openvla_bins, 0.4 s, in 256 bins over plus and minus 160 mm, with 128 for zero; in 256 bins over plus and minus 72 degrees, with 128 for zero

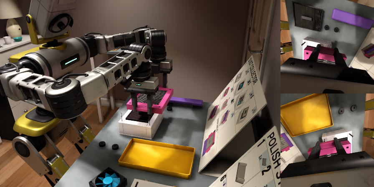R 8 57 855, 5 90 43, -93 -11 34, 43. L 78 -28 1020, 5 90 43, 94 11 -33, 43. Base. Camera 1351, -6 -90 -43

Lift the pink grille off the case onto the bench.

164 129 119 128 128 128 85 165 131 119 128 128 128 85 128 128 128
